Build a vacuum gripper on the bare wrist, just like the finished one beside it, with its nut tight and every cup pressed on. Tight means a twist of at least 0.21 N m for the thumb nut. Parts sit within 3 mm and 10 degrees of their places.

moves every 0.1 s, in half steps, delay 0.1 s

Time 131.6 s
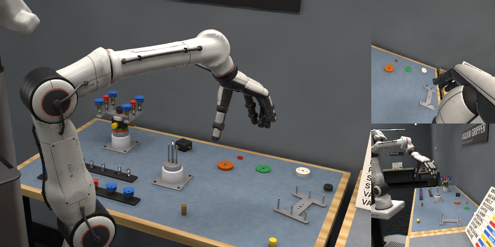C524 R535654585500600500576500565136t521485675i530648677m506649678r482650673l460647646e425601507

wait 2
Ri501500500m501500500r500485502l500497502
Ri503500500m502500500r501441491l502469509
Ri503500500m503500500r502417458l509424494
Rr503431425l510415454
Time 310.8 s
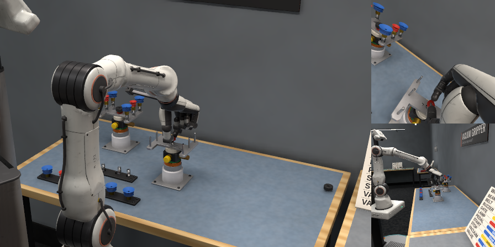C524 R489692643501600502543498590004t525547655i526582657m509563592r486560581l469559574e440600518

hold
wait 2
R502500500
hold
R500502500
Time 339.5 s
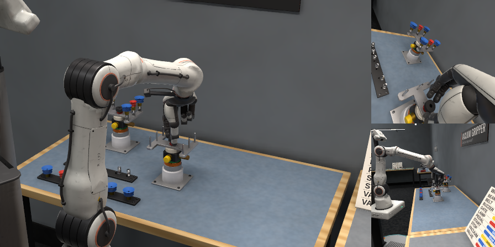C524 R489689643501600500475500597034t521539677i534594678m509595678r486557594l470555584e447601528

R502498498500444502500
R500498498499454504500
R500498498498474502500
hold
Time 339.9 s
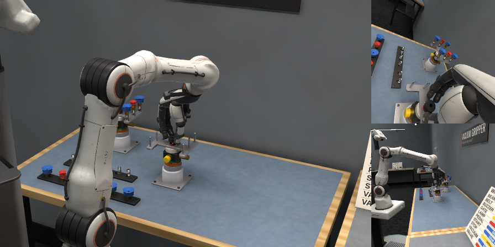C524 R489689643501600500444500583034t521539677i534594678m509595678r486557594l470555584e453604535

R500498498498498502500
hold
hold
Rt500503500i500499500m500498500
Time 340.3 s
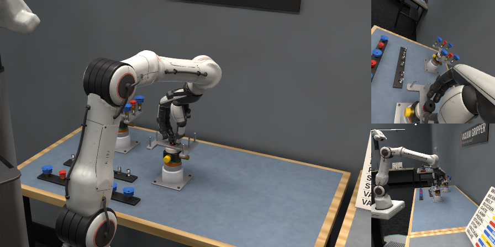C524 R489689643500600499444500583034t521539677i534594678m509595678r486557594l470555584e454604536

Rt500506500i500496500m500495500
R501498496
Rt500505500i500496500m500495500
Rt500499500i500496500m500495500
Ri500496500m500495500
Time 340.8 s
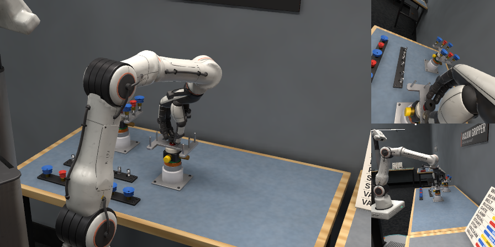C524 R489689643500600499444500583024t521544677i534590678m509589678r486557594l470555584e454604536

Rt500503499i499500500m500499499
Rt501510498i499498499m499497498r500500498l500501498
R502498498500502500500t501515496i499495498m499495497r500500496l501501496
R500498498502514500500t501516496i499493498m499493497r500500496
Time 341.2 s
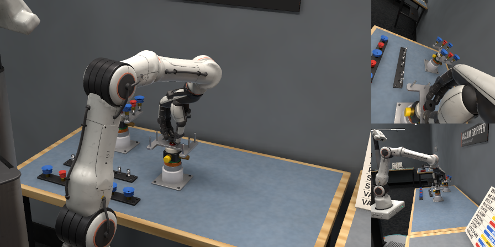C524 R489689643500600499444500583022t521545677i534588678m509587678r486557592l470556583e454604536

R500498498502530500500r500500496l501501496
R500498498500548500500m500494498r500500496l501501497
R500498500500562500500r500501496l501501497
R500498500502562498500r500501496l500501497
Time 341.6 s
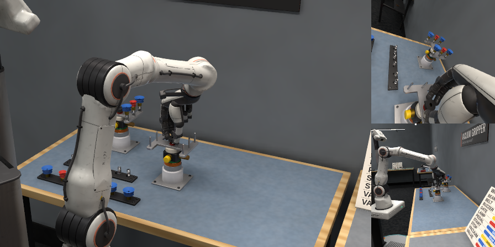C524 R489689643499600499469501595020t521545677i534588678m508586677r486558587l470557578e448601529

R500498498502556498500
R500498500502554498500m500495498r500501496l500501497
R500498500502550498500
R500500500501546496500r500501497l500501497
